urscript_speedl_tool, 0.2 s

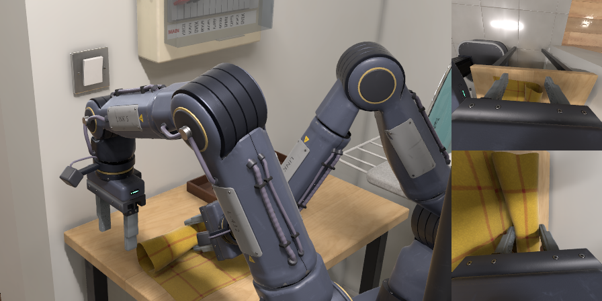R -37 681 1063, -59 53 61, -37 -85 39, 46. L -170 587 913, 0 100 0, -69 0 73, 70. Base. Camera 722, 2 42 91, 100 -4 0

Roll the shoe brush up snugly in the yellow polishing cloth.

speedl(in_tool([-0.001, 0.002, -0.001, 0.00, 0.00, 0.00]), a=5) # right
rq_move(115) # right
speedl(in_tool([0.000, 0.000, 0.000, 0.00, 0.00, 0.00]), a=5) # left
rq_move(93) # left
set_base([0.000, 0.000, 0.00])
